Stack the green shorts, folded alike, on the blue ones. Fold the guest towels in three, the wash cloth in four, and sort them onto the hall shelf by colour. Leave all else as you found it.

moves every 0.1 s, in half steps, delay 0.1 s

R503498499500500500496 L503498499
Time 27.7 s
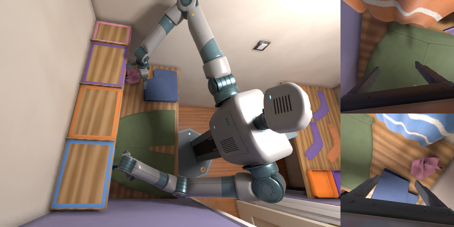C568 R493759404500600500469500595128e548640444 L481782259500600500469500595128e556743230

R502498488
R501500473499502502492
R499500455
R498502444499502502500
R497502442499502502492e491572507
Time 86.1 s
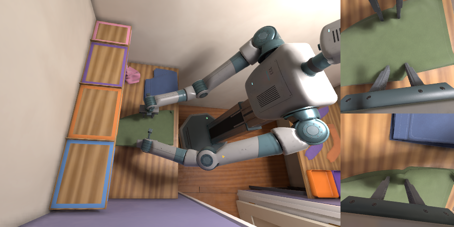C568 R507803351499600500600501498055e589725377 L506802303500597526600500498054e580700266

R504504501500500500490 L506504502500500500490
L504504499500500500490
R504506501500500500503 L504504499500500500503
hold
hold
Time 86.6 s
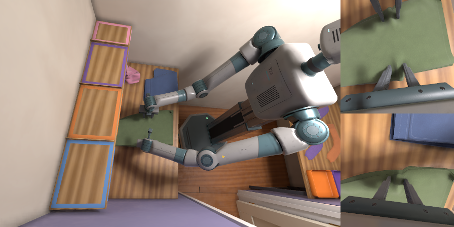C568 R507803351499600500600501498049e589725376 L506802303500597526600500498049e581700266

R504506501500500500490 L506504500498500499490
R504506501500500500490 L506504500498500499490
hold
L504504499
R504506501500500500493 L504504499500500500493
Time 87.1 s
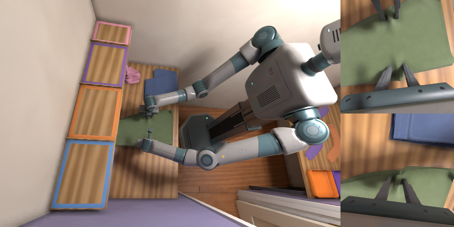C568 R507803351499600500600501498040e589725376 L506802303500597526600500498040e580700266

hold
hold
hold
R504506501500500500490 L504506499500500500490
R504506501500500500490 L504506499500500500490
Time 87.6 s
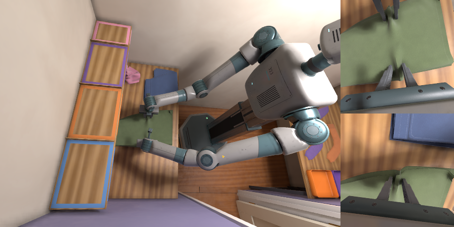C568 R507803351499600500600501498034e589725376 L506802303500597526600500498034e580700266

R503506503500500500503 L506504500500500500503
hold
R504506501500500500490 L504504499500500500490
R504506501500500500490 L504506499501500498490
hold
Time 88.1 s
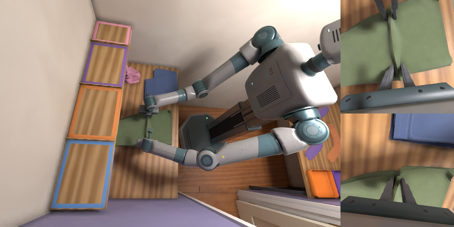C568 R507803351499600500600501498020e589725376 L506802303500597526600500498019e581700266

L506504500
R504506501500500500490 L506504500498500499492
R504508501500500500490
R504506501500500500497 L505504498500500500493
L504504499500500500493
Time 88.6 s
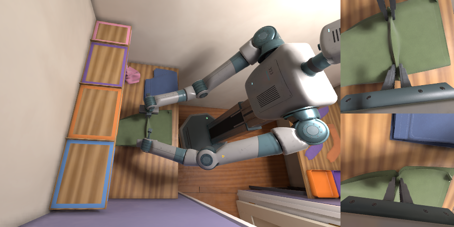C568 R507803351499600500600501498014e589725376 L506802303501597526600500498014e580700266

R505508504501500498492
R505506504501500498492
L504506499500500500495
hold
R503508503500500500494 L507504498
hold
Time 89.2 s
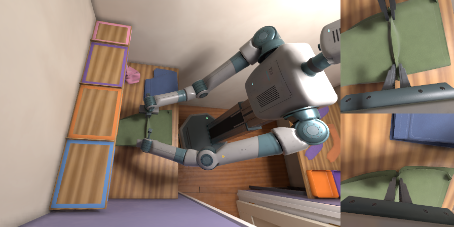C568 R507803351499600500600501498011e589725376 L506802303500596526600500498012e580700266

hold
R505506504 L504506499
hold
hold
L504504499
